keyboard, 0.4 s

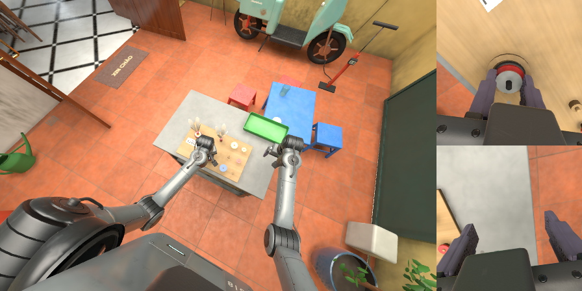R 307 769 224, 0 100 0, 90 0 -45, 94. L -59 832 253, 0 100 0, 95 0 32, 35. Camera 868, 0 93 36, 100 0 0

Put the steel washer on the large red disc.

L> z12
